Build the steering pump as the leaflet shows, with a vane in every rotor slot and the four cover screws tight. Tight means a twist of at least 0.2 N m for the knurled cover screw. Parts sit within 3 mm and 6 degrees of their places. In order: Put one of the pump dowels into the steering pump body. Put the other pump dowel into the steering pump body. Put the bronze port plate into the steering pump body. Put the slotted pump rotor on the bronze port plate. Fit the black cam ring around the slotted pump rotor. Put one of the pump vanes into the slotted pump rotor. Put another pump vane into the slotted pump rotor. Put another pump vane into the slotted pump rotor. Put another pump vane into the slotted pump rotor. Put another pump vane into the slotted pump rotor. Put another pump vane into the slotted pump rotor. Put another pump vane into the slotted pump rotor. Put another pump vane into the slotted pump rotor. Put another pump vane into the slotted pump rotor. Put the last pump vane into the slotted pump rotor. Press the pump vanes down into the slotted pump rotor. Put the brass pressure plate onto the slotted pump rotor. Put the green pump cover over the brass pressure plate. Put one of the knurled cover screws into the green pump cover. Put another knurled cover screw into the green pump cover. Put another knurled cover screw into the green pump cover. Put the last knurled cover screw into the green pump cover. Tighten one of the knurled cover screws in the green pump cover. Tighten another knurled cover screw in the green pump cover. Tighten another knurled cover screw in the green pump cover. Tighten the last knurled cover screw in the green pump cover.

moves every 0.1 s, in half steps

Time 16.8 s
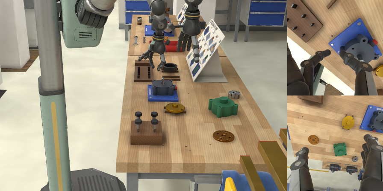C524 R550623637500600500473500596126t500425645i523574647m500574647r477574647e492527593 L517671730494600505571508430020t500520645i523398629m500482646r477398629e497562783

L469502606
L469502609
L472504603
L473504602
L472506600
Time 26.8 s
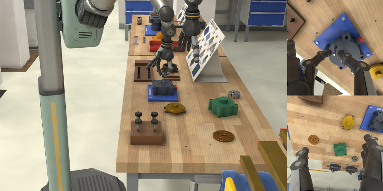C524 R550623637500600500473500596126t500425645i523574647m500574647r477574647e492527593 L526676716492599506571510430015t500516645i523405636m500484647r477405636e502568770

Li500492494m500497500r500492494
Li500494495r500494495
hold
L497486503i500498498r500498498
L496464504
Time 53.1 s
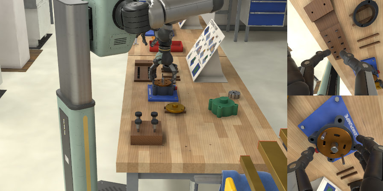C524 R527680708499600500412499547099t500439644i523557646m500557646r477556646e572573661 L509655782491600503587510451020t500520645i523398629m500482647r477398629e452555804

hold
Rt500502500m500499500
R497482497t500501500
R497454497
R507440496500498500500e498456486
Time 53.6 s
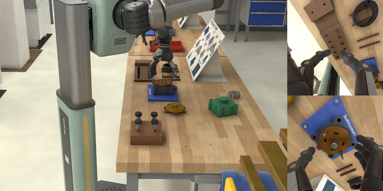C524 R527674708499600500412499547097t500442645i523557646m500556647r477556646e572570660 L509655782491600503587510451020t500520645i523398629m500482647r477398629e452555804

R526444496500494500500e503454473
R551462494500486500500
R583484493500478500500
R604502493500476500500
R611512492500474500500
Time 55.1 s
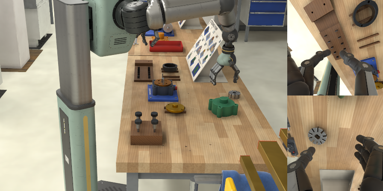C524 R606679702498600499402498481097t500442645i523557646m500556647r477557646e579570641 L509655782491600503587510451020t500520645i523398629m500482647r477398629e452554804

R590522492500478497500e495542537
R560524495500486497500e496542531
R531518496500492497500
R509506498
hold
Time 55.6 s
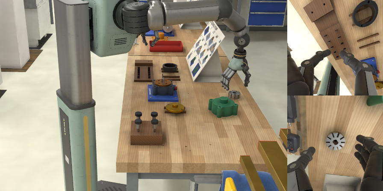C524 R618684701499600499404499471097t500442645i523557646m500556647r477557646e578578646 L509655782491600503587510451020t500520645i523398629m500482647r477398629e452555804

R497498497500500500500
hold
hold
R497514500500492500500t500503500i500496500m500497500r500496500
R494528503500486500500t500505500i500494500m500495500r500494500
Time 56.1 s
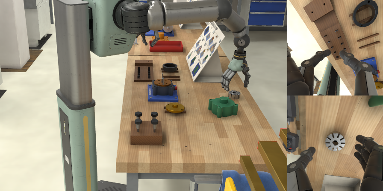C524 R618686701498600499405498467094t500443645i523555646m500555647r477555646e578579647 L509655782491599503587510451020t500520645i523398629m500482647r477398629e452555804

R493538501500488500500i500494500m500495500e495538515
R496540501t500504500i500494500m500495500r500494500e494544514
R496536498500498500500m500496500r500496500
R496526498t500502500m500497500
R497512497t500503500
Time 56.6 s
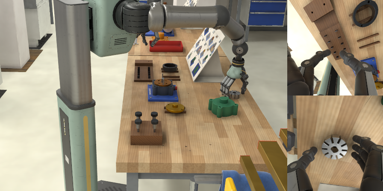C524 R617695701498600499407498463084t500447645i523548646m500549647r477548646e577587650 L509655782491599503587510451020t500520645i523398629m500482647r477398629e452555804

R497502497501500499500t500502500i500498500r500498500
Rt500509500i500495500m500495500r500495500
Rt500502500i500500501m500499500r500500501
Rt500501500i500502500r500502500
hold
R500498497i500501500r500501500
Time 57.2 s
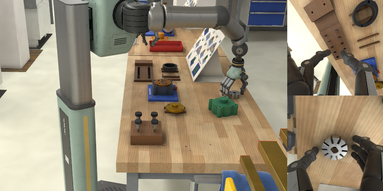C524 R617695701499600499407499463078t500451645i523548646m500547647r477548647e577587649 L509655782491600503587510451020t500520645i523398629m500482647r477398629e452555804

Rm500501500
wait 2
Rt500504500i500497500m500496500r500497500
Rt500505500i500495500m500495500r500495500
Rm500495500
Rt500503500i500495500m500495500r500495500
Rt500502500i500495500m500495500r500495500
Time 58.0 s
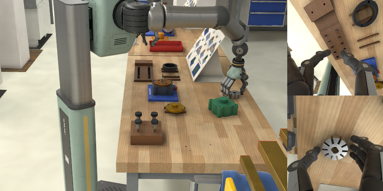C524 R617695701499600499407499463070t500455645i523543647m500542647r477543647e577587649 L509655782491599503587510451020t500520645i523398629m500482647r477398629e452555804

Rt500503500i500495500m500495500r500495500
Rt500505500i500495500m500495500r500495500
Rt500505500i500495500m500495500r500495500
Rt500505500i500495500m500495500r500495500
Rt500505500i500495500m500495500r500495500
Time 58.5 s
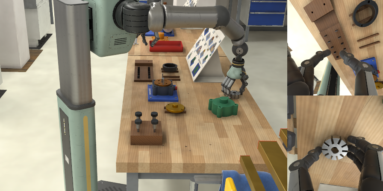C524 R617695701499600499407498463058t500460645i523536647m500536647r477536647e577587649 L509655782491599503587510451020t500520645i523398629m500482647r477398629e452555804

Rt500505500i500495500m500501500r500495500
Rt500499500i500495500m500501500r500495500
Rt500499500i500495500r500495500
Ri500495500r500495500
Ri500495500r500494500
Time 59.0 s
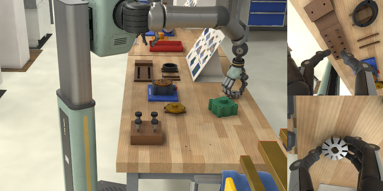C524 R617695701499600499407498463058t500461645i523530647m500537647r477529647e577587649 L509655782491599503587510451020t500520645i523398629m500482647r477398629e452555804

Ri500499500r500495500
Rr500494500
Rt500507499i500495499m500496499r500497499
Rt500521496i500488497m500489498r500491497
Rt500533490i500482495m500483497r500484495
Rt500535488i500480494m500482497r500482494
R495490497t500536488i500479494m500480496r500481494
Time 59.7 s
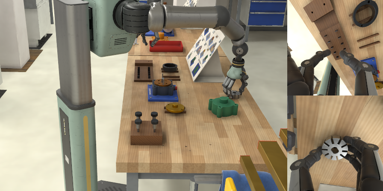C524 R617695701499600499407498463053t500464644i523528647m500535646r477525646e577587649 L509655782490599503587510451020t500520645i523398629m500482647r477398629e452555804

R487474498500502500500i500478494r500481494
R467462500500508500500t500535488
R435458502500516500500
R408460505500524500500
R398460509500526500500
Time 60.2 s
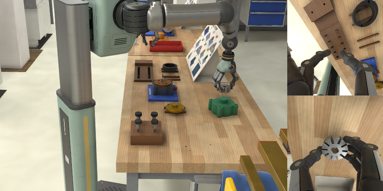C524 R601686703499600499403499477053t500464644i523527647m500535646r477524646e580581641 L509655782490599503587510451020t500520645i523398629m500482647r477398629e452555804

R393464507500526500500
R395466503500528500500
R392468500501528501500e502490487
R391470498501528501500e499484501
R392470500499528501500e495474518
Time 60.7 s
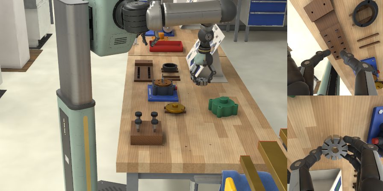C524 R572678704499600500400499503053t500464644i523527647m500535646r477524646e580578636 L509655782490599503587510451020t500520645i523398629m500482647r477398629e452554804

R392468503499526501500e494478524
R394468504500526503500e491472529
R394468504501528501500e487466539
R394470501500528500500e486474542
R397468502499528501500e482472549
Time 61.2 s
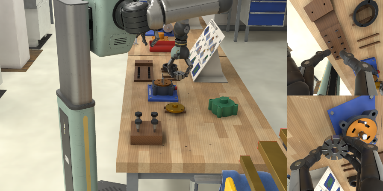C524 R543671706499600501404499528053t500464644i523527647m500535646r477524646e578570645 L509655782490599503587510451020t500520645i523398629m500482647r477398629e452555804

R404470501500526503500e476466551
R416478500501522501500e476480548
R436492498500516500500e484498539
R467510500499508501500e493510522
R490516498
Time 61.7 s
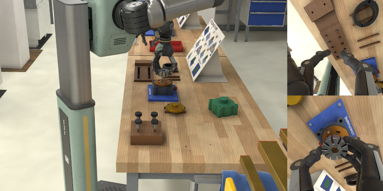C524 R527669706499600500409499542053t500464644i523527647m500535646r477524646e573566657 L508655782491600503587510451020t500520645i523398629m500482647r477398629e452555804

R499506496501502501500
hold
hold
hold
R494500500497498503500
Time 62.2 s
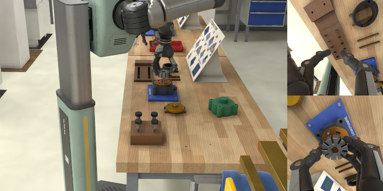C524 R527670706498600501410498543053t500464644i523527647m500535646r477524646e573567657 L509655782491600503587510451020t500520645i523398629m500482647r477398629e452555804

R493504501496500504500
hold
R499498499500500500500
hold
hold
R500498497
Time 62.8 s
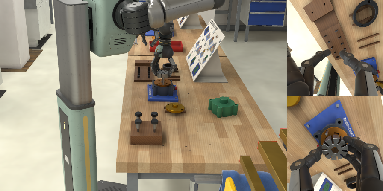C524 R526671707497600499410498543053t500464644i523527647m500535646r477524646e573568658 L509655782491600503587510451020t500520645i523398629m500482647r477398629e452555804

R500500497499500501500
R500504497
R499506499
R499508499
R499508496
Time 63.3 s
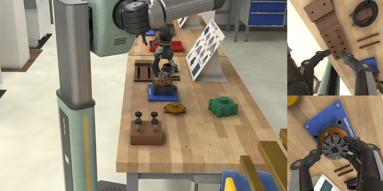C524 R526673707496600498410497543053t500464644i523527647m500535646r477524646e573570659 L509655782491600503587510451020t500520645i523398629m500482647r477398629e452555804

R499508496
R497508497
R496508496
R496508496
R496508496
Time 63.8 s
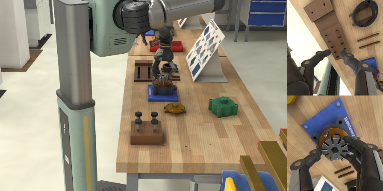C524 R526676707496600498410497543053t500464644i523527647m500534646r477524646e573572659 L509655782491599503587510451020t500520645i523398629m500482647r477398629e452555804

R496508496
R496506496
hold
hold
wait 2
R497498497
